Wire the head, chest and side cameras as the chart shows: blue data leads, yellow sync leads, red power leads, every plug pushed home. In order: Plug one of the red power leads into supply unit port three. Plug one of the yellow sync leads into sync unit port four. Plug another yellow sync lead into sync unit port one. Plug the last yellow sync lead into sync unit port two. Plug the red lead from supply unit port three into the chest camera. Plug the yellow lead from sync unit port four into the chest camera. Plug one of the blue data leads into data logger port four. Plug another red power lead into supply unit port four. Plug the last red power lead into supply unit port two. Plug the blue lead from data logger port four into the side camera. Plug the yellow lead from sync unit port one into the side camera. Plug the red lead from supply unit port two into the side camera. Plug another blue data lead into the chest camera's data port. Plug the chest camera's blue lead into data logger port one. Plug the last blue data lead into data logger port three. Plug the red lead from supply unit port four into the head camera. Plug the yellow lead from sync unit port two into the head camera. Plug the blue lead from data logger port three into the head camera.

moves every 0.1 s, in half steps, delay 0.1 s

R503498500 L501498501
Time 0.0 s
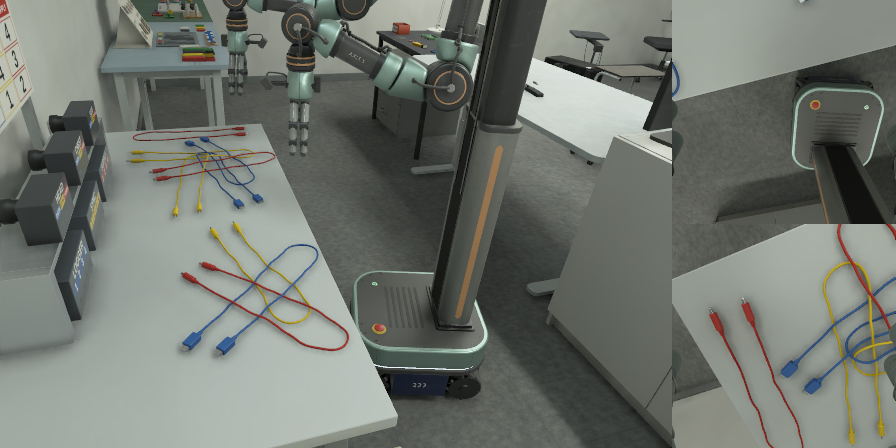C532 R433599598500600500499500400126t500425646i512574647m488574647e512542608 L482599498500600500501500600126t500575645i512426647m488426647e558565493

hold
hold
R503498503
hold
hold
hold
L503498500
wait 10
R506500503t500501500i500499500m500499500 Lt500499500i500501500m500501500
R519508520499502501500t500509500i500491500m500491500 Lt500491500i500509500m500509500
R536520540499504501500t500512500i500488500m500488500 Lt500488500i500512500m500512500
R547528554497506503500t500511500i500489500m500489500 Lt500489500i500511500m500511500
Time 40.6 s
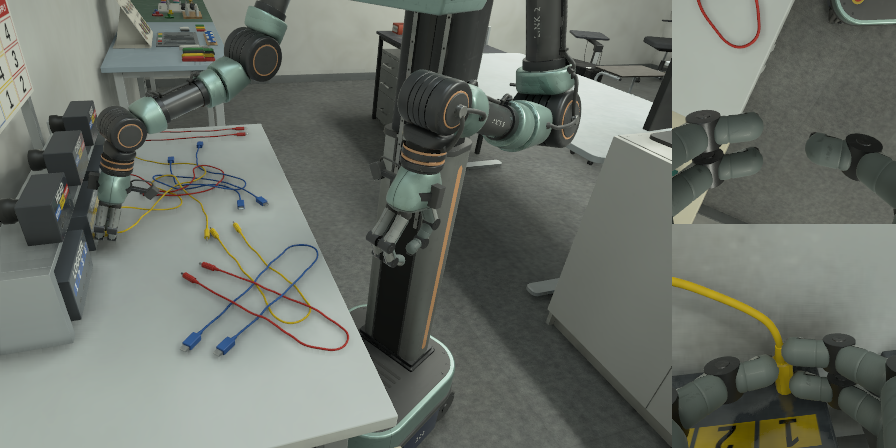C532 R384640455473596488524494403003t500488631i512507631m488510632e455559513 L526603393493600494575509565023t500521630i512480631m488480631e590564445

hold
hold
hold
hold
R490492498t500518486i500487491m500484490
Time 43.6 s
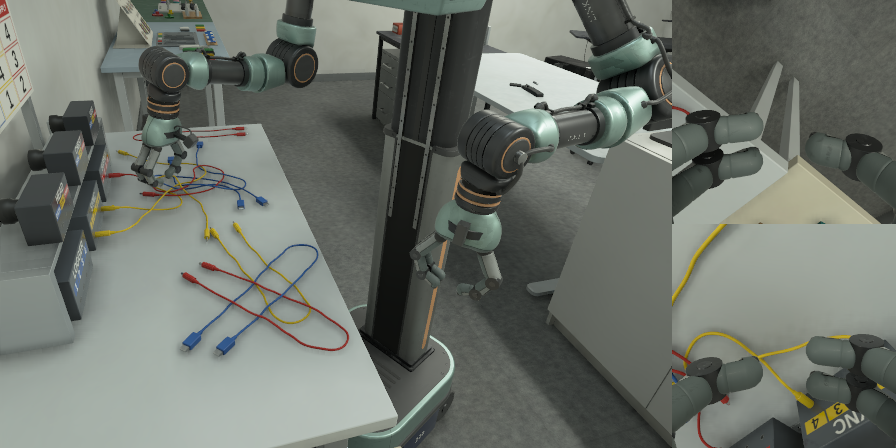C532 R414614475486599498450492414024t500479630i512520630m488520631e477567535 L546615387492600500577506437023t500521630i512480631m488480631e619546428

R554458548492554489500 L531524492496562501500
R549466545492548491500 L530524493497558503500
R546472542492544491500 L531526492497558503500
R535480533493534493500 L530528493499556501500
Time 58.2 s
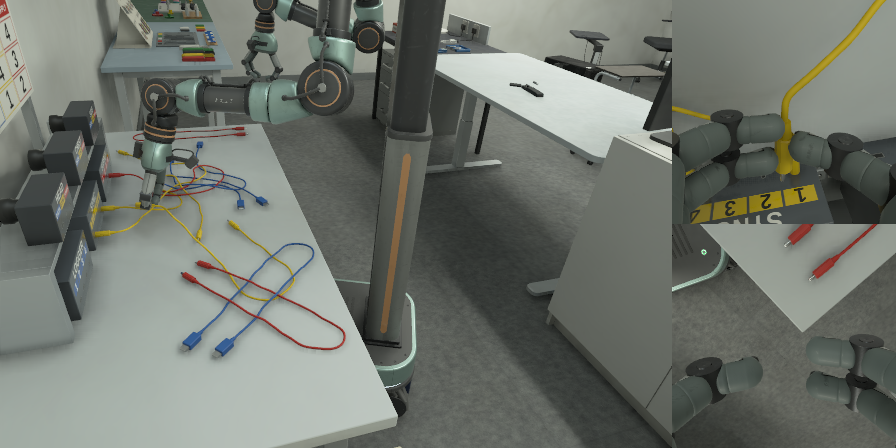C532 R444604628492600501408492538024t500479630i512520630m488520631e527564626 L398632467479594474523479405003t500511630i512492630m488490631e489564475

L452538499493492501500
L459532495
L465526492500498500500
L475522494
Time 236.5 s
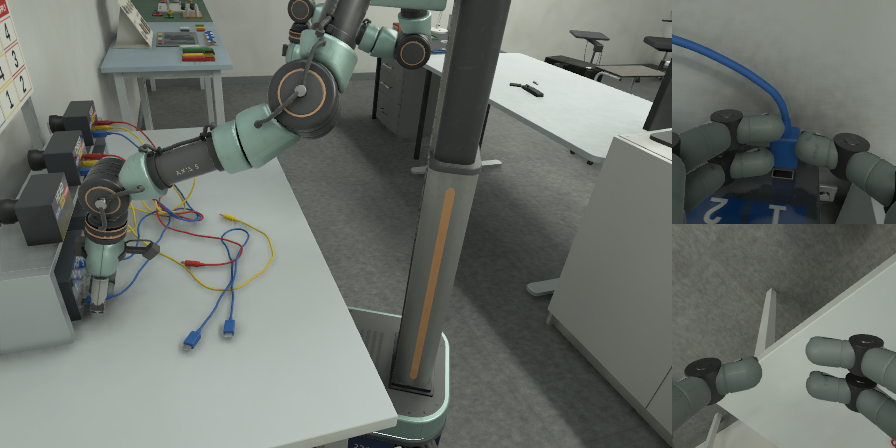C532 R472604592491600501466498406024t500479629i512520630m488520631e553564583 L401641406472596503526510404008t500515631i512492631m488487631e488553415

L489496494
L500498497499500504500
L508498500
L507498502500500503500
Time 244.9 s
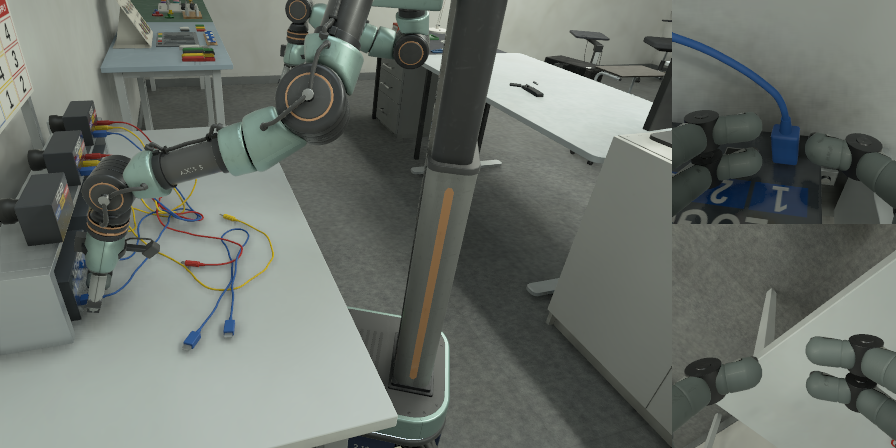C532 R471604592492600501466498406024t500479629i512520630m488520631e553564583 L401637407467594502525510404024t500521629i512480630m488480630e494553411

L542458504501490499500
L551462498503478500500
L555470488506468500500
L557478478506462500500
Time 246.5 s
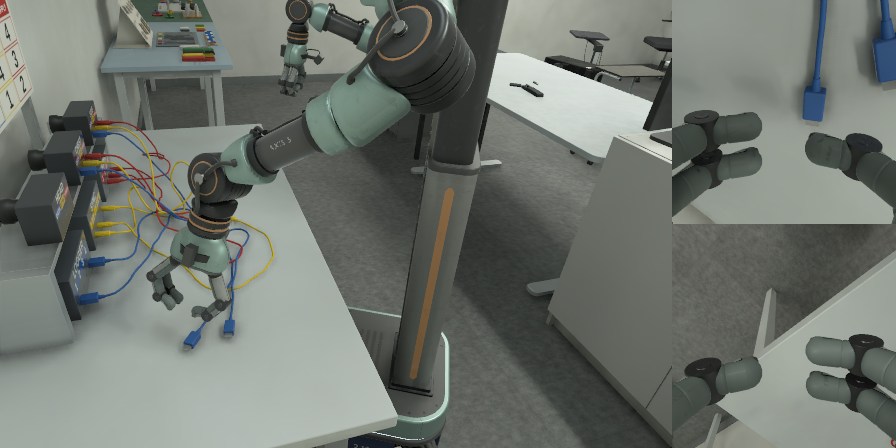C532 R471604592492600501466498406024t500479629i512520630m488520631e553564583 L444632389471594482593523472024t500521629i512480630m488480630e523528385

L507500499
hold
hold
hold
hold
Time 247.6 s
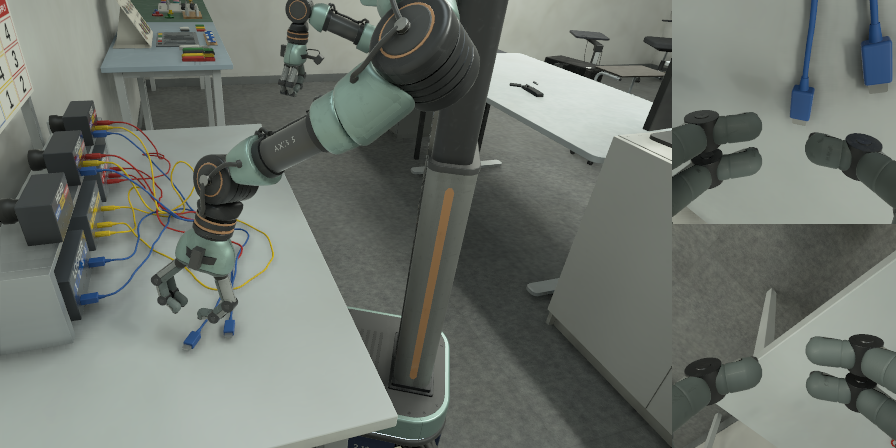C532 R471604592492600501466498406024t500479629i512520630m488520631e553564583 L445632389471594482594523474024t500521629i512480630m488480630e523528385

L501532501t500497499i500503499m500502499
L500542503500498500500t500499500i500501500m500501500
L499542501t500497498i500503499m500503499
L500538503t500501501i500500501m500500501
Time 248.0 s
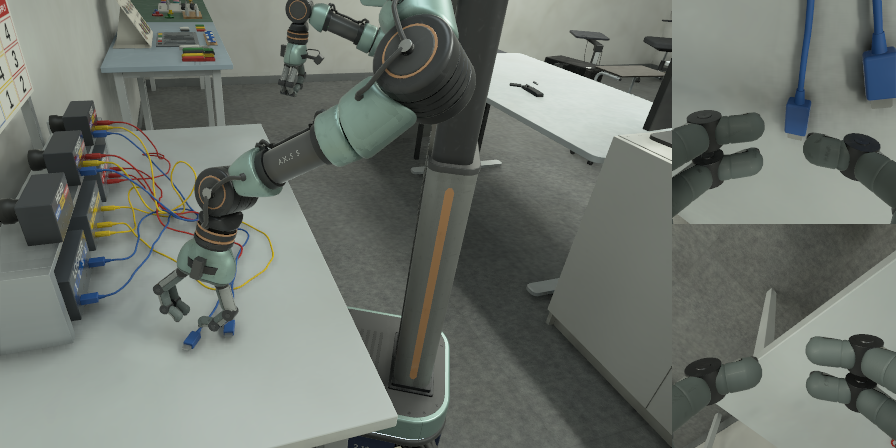C532 R471604592492600501466498406024t500479629i512520630m488520631e553564583 L444639389472594482594523475021t500519629i512481630m488481630e525538392

L501530504
L503516503
hold
Lt500504504
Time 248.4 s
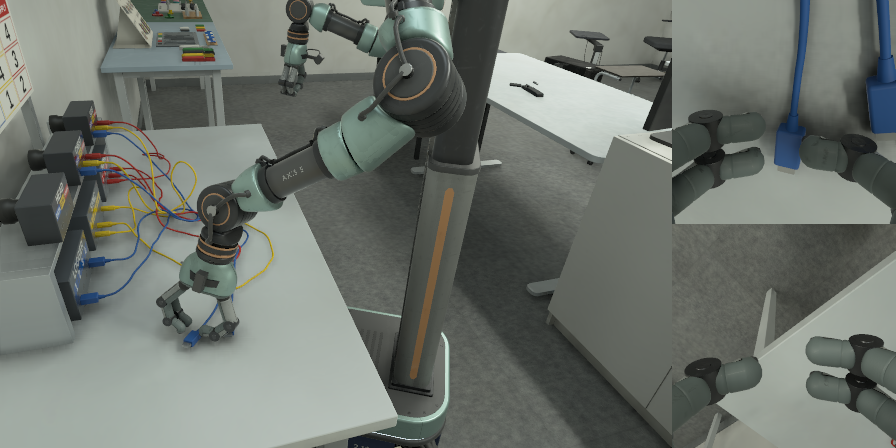C532 R472604592491600501466498406024t500479629i512520630m488520631e553564583 L445643390472594482594523474018t500517626i512482631m488481631e525541395

Lt500505505
Lt500506506
hold
Lt500504506i500503500m500503500
Lt500500504i500505500m500505500
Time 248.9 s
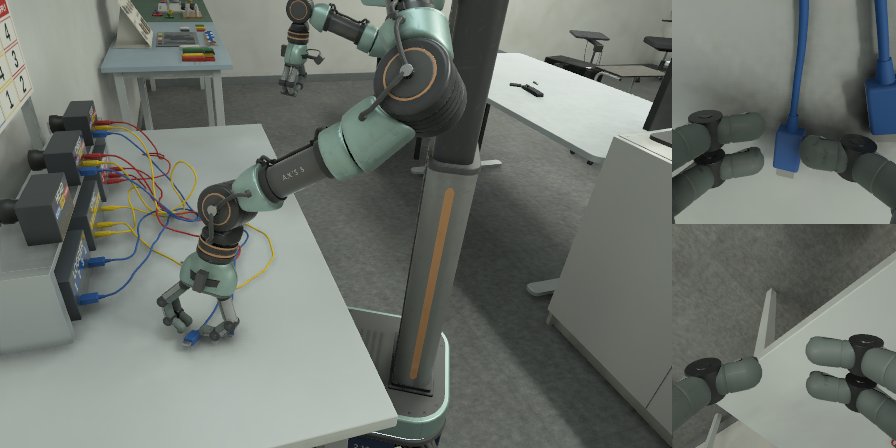C532 R472604592491600501466498406024t500479629i512520630m488520631e553564583 L445643390472594482594523474019t500517626i512482631m488481631e525541395

Lt500499503i500505500m500505500
Lt500499503i500505500m500505500
L499506499t500500503i500505500m500505500
Lt500500504i500505500m500505500
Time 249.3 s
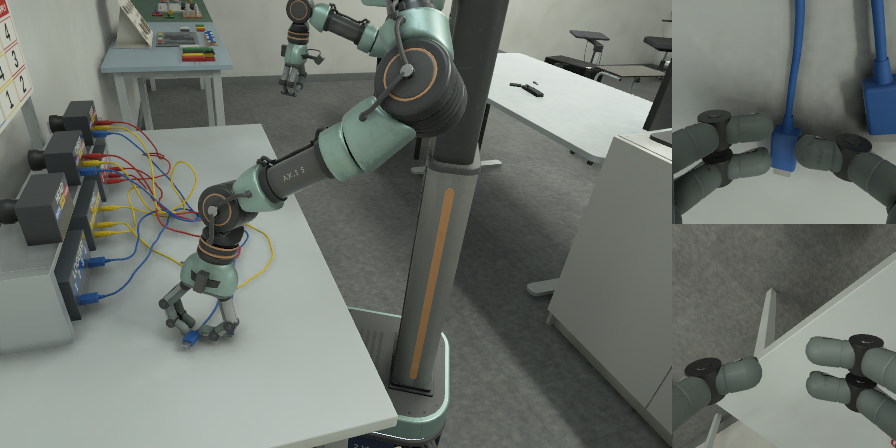C532 R472604592491600501466498406024t500479629i512520630m488520631e553564583 L445643390472594482594523475009t500514626i512488631m488487631e525541395

Li500506500m500505500
Lt500499503i500506499m500505500
Lt500499503m500505500
Lt500498503i500501500m500504500
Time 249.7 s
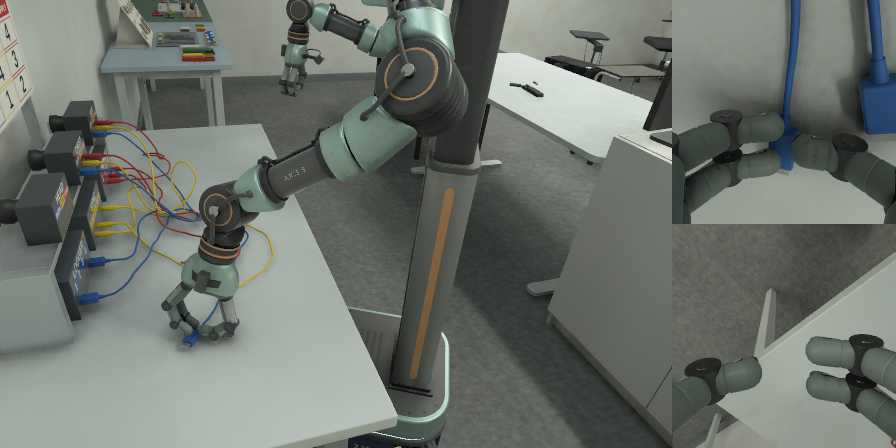C532 R472604592491600501466498406024t500479629i512520630m488520631e553564583 L445643390472594482594523474002t500512626i512493631m488492631e525541395

Lm500503500
Lt500498503
Lt500498503
Lt500498503
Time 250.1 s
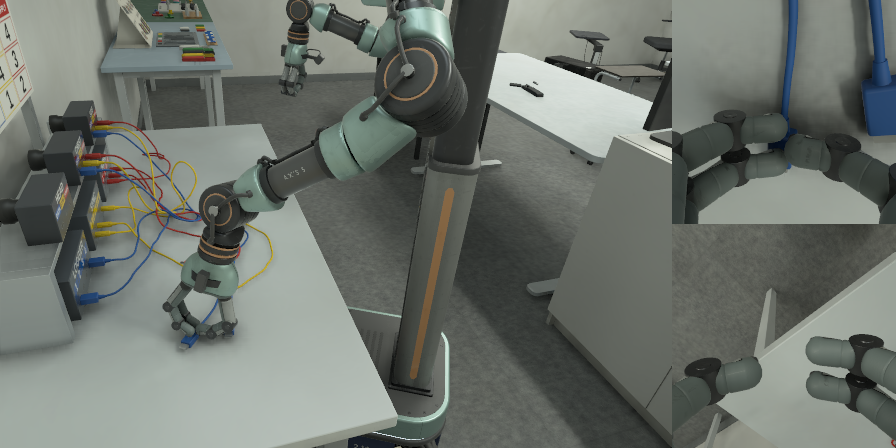C532 R472604592491600501466498406024t500479629i512520630m488520631e553564583 L445643390472594482594523475000t500509627i512494630m488496630e525541395

hold
Lt500498502
Lt500499500i500503498m500503498
Lt500502501i500501499m500501499
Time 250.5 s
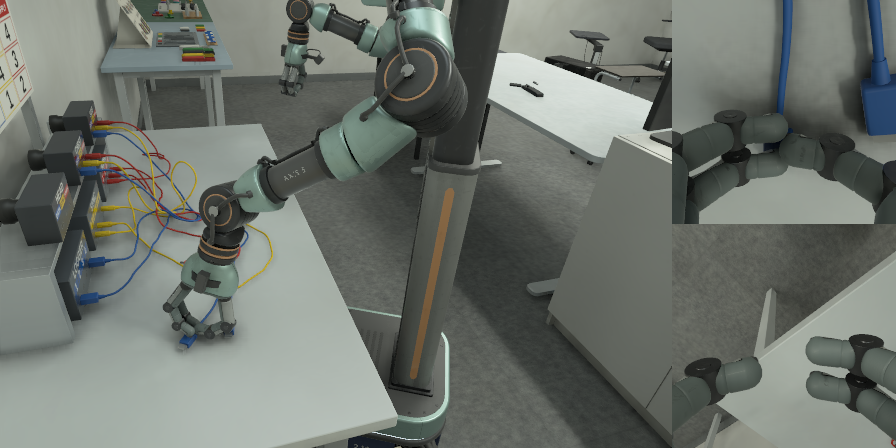C532 R472604592491600501466498406024t500479629i512520630m488520631e553564583 L445643390472594482594523475000t500506627i512494630m488496630e525541395

Lt500508502i500494500m500493500
Lt500514504i500487501m500486501
Lt500515504i500485502m500485501
Lt500515504i500488501
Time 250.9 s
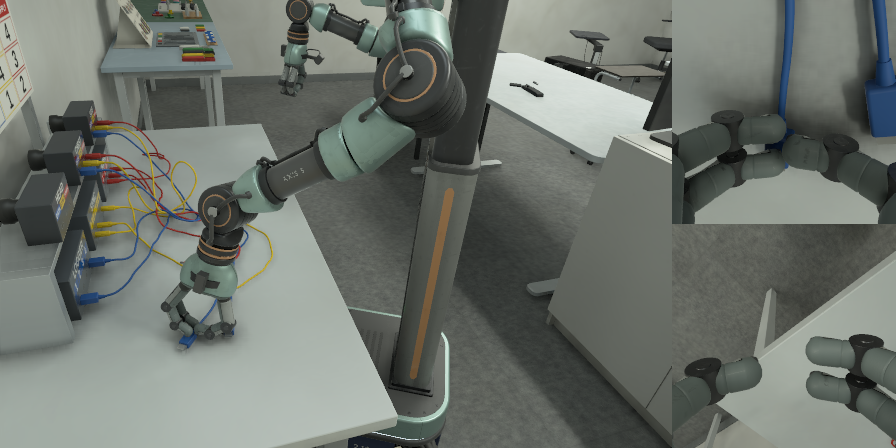C532 R472604592492600501466498406024t500479629i512520630m488520631e553564583 L444643390471594482594524474010t500513626i512485630m488486630e525541395

Lt500513504i500495500m500494500
Lt500511505
Lt500501501
Lt500498500
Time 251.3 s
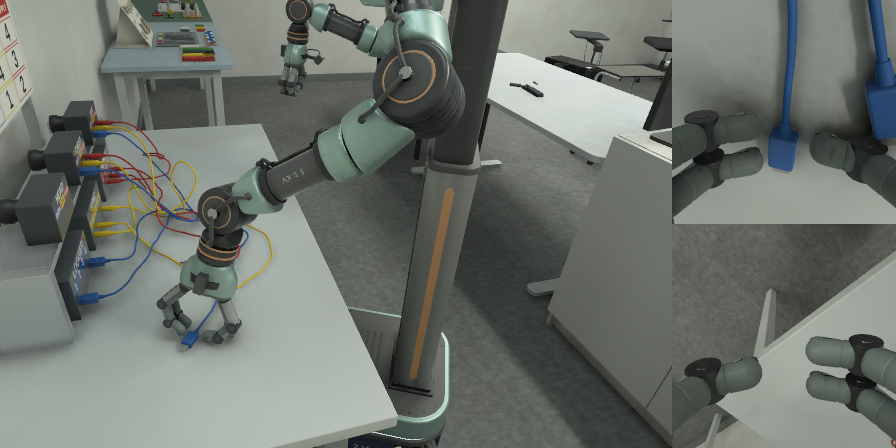C532 R471604592492600501466498406024t500479629i512520630m488520631e553564583 L444644390472594482594523475027t500524630i512480630m488480630e525542395

Lt500497500
Lt500497500
hold
L501480501t500499500
L504454501
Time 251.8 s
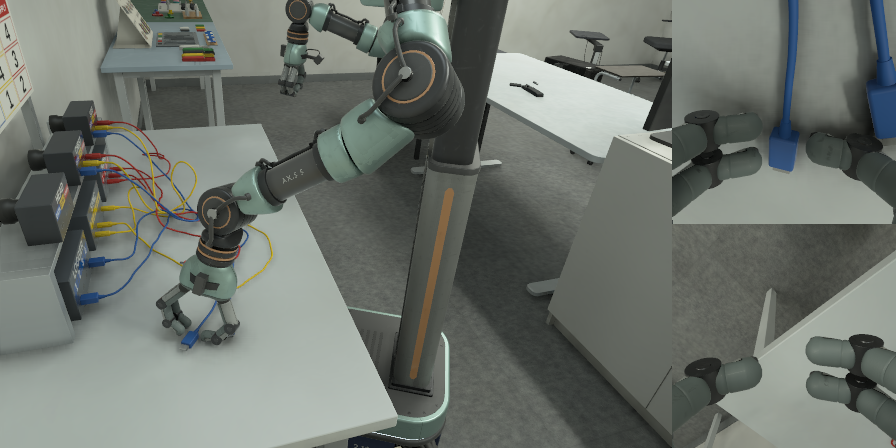C532 R471604592492600501466498406024t500479629i512520630m488520631e553564583 L444643390472594482594523475024t500521630i512480630m488480630e525541394

L506440500
L506444500
L503460500
hold
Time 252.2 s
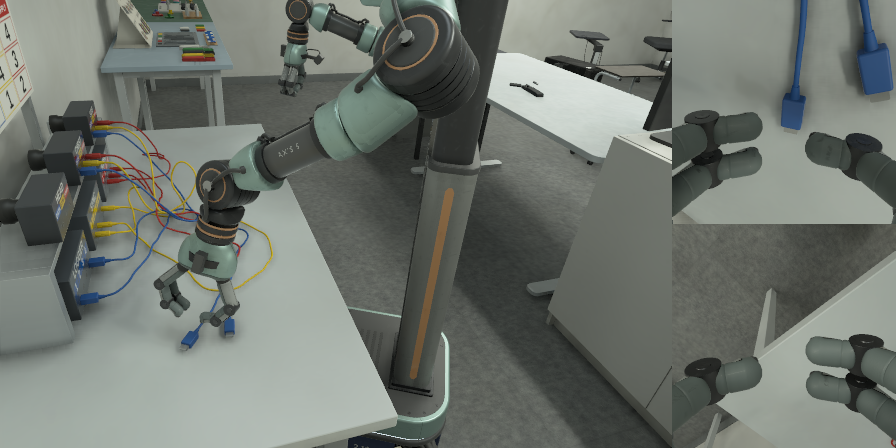C532 R471604592492600501466498406024t500479629i512520630m488520631e553564583 L445632390472594482594523475024t500521630i512480630m488480630e524529385

hold
L501498501
Lt500499500i500501500m500501500
L497512497t500499499
L493534493t500499500
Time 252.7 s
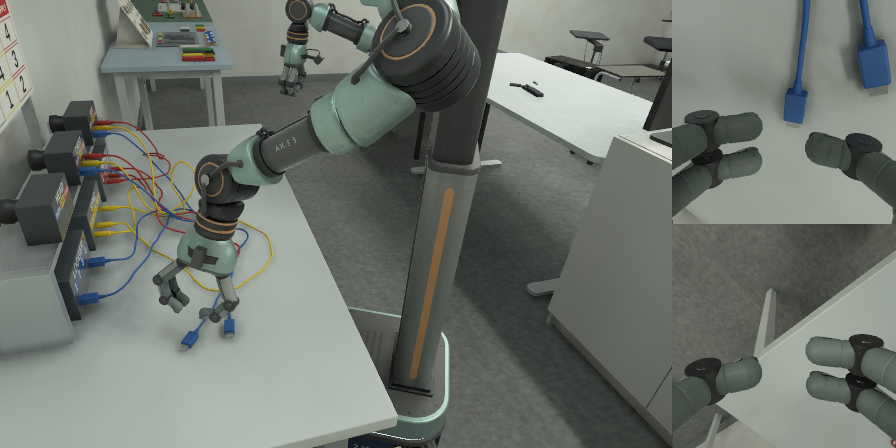C532 R471604592492600501466498406024t500479629i512520630m488520631e553564583 L445632390472594482594523475023t500521630i512480630m488480630e524530386

L492546491
L492544494500502503500
L496536501
L501524513
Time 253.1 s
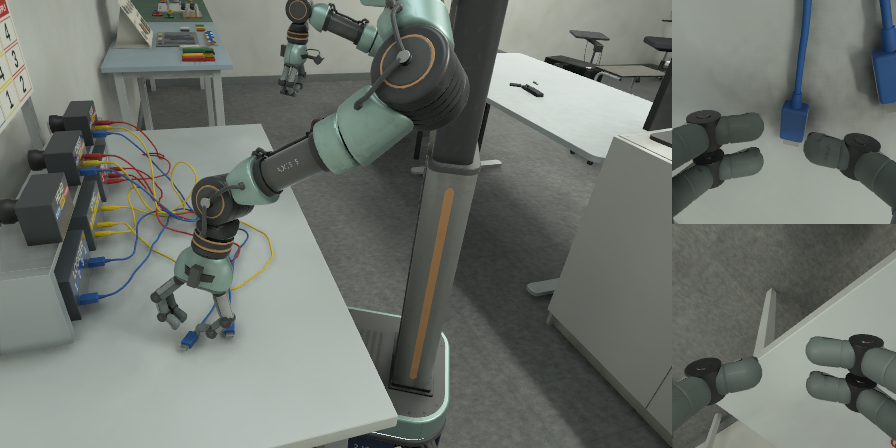C532 R471604592492600501466498406024t500479629i512520630m488520631e553564583 L443642388471594482593524474022t500520630i512481630m488481630e524540394

L503512514500500500500
hold
hold
L504502499
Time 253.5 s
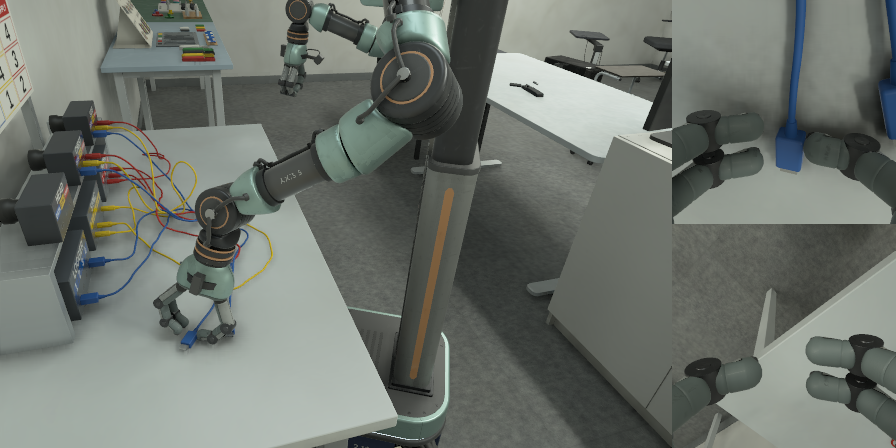C532 R471604592492600501466498406024t500479629i512520630m488520631e553564583 L443644390471594482593524474022t500520630i512481630m488481630e524542396

L506504497
hold
L503502497
hold
Lt500502500
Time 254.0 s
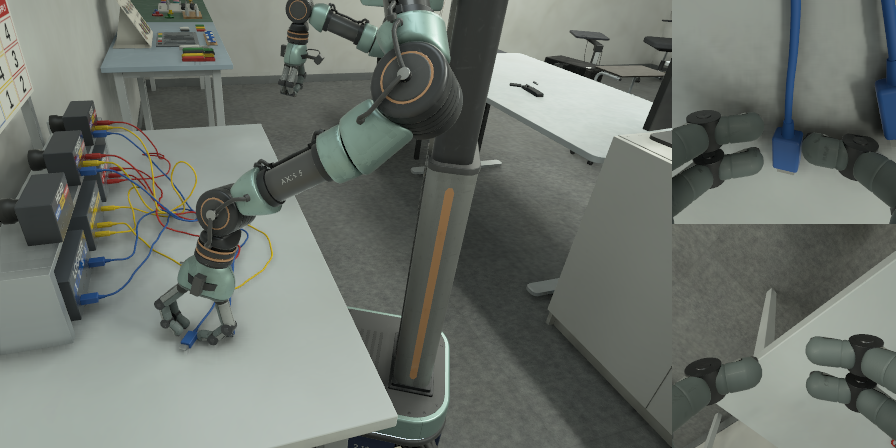C532 R471604592492600501466498406024t500479629i512520630m488520631e553564583 L443644390471594482594524474021t500519629i512481630m488481630e524542396

Lt500498500i500504500m500504500
Lt500496500m500505500
Lt500496501i500505500
Li500505500m500505500
Lt500497500i500505500m500505500
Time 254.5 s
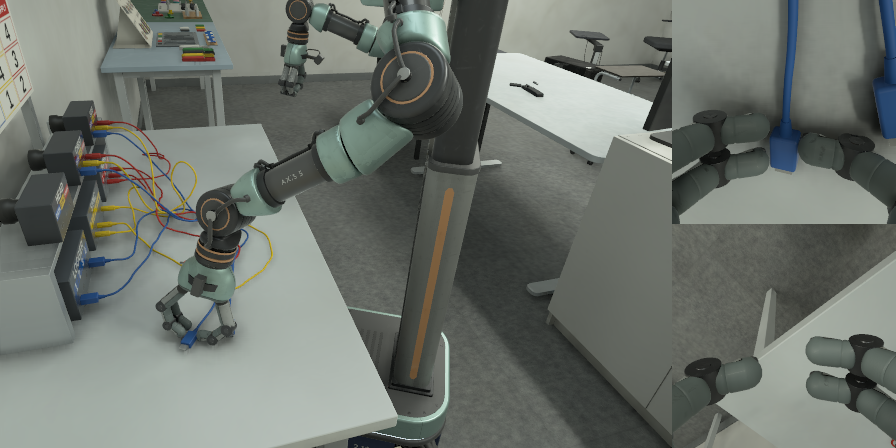C532 R472604592492600501466498406024t500479629i512520630m488520631e553564583 L444644389471594482594524474013t500516629i512486630m488485630e525542396

Lt500497500i500505500m500499500
Lt500501500i500505500m500499500
Li500505500
Lt500498498i500502499m500503499
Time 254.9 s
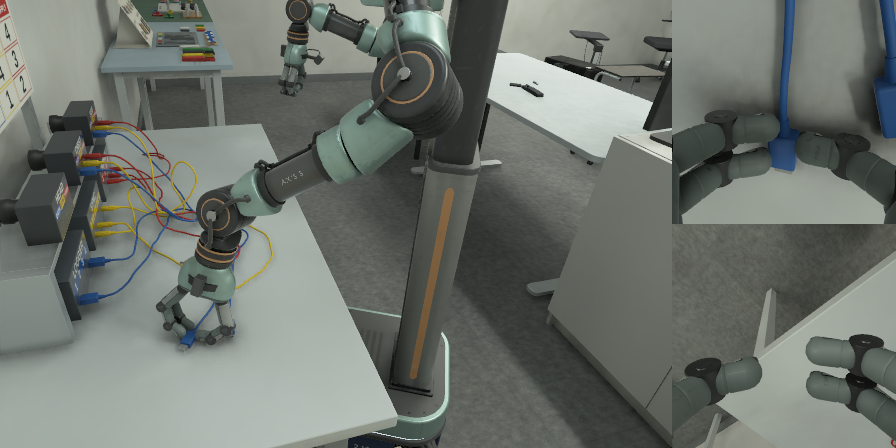C532 R471604592492600501466498406024t500479629i512520630m488520631e553564583 L444645389471594482593524474010t500515629i512490630m488485630e525542396

Lt500496499
Lt500495498i500502498m500504498
Lt500496499i500501499m500503499
Li500502499
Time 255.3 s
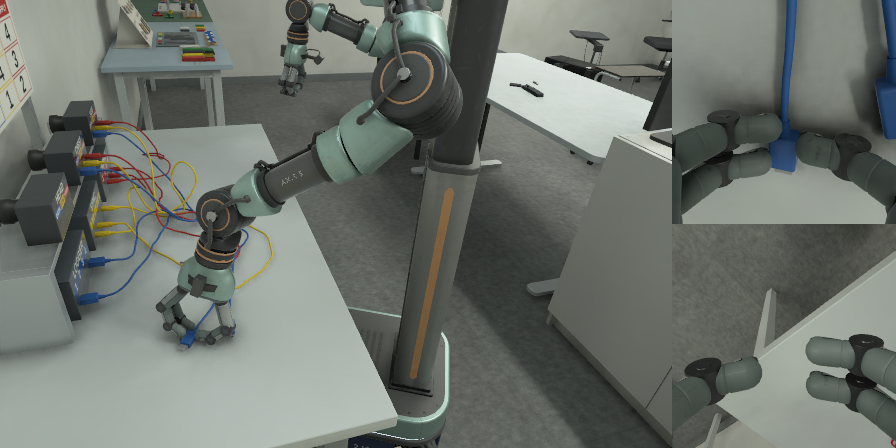C532 R471604592492600501466498406024t500479629i512520630m488520631e553564583 L444645389471594482593524474010t500515629i512490630m488486630e525542396

Lt500496498m500504499
Lt500495498i500503499
L501496501
L500476500t500494497i500504498m500505498
L496452501
L491430506500506500500t500493496i500505497m500506497
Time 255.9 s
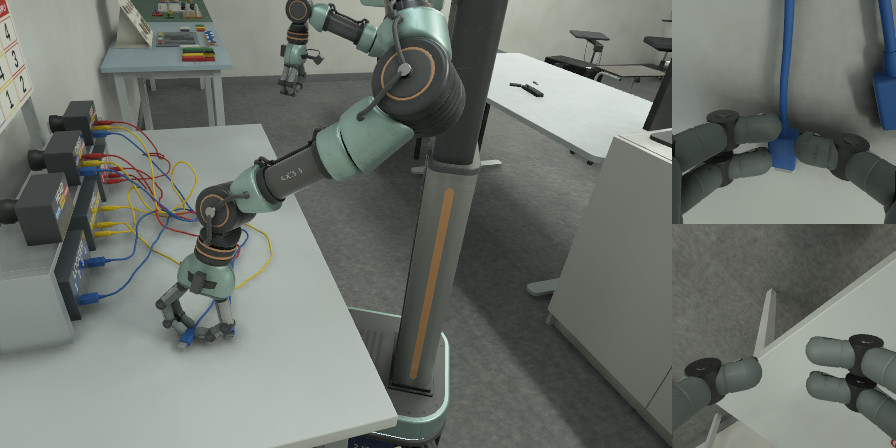C532 R471604592492600501466498406024t500479629i512520630m488520631e553564583 L443638390471594482593524474009t500514629i512490630m488486631e524538392

L487426513500512500500
L473442524500524500500t500492496i500506497m500507497
L458468532500532500500
L453486532500534500500t500491495i500507496m500508496
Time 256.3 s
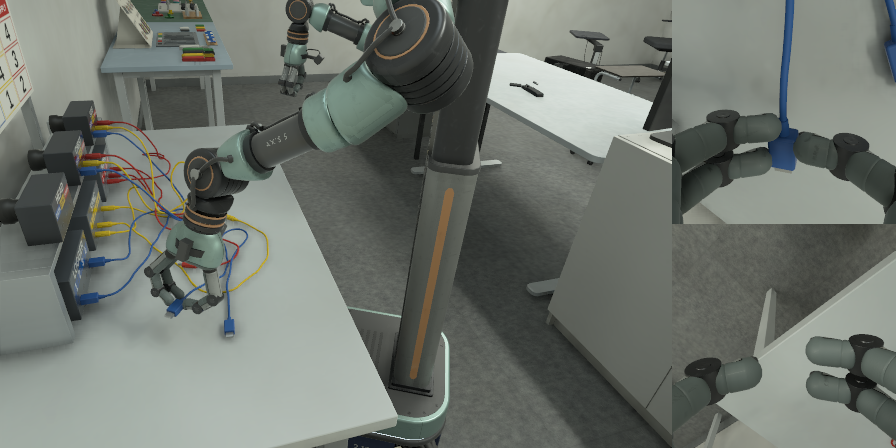C532 R471604592492600501466498406024t500479629i512520630m488520631e553564583 L436628395468594488587524457009t500514630i512490631m488486631e520529385

L454492530500536500500
L457496530500534500500t500490494i500508496m500509496
L460498533500534500500
L463498536500532500500t500489493i500509495m500510495
